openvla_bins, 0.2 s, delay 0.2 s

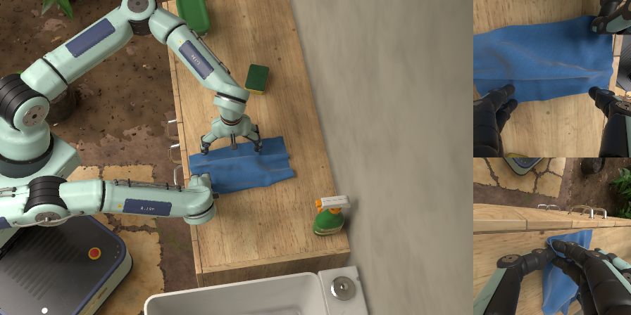R -95 102 1801, 2 -6 100, -16 -99 -6, 0, tips 0 -6 173, 15 9 176, -15 8 176. L -18 -33 1846, -2 45 89, -99 14 -9, 136, tips 0 80 176, 15 -79 178, -15 -79 178. Camera 2509, 1 -44 -90

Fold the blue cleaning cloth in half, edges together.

128 128 128 128 128 128 0 128 128 128 128 128 128 128 128 128 136 131 139 128 128 128 229 128 128 128 128 128 128 128 128 128
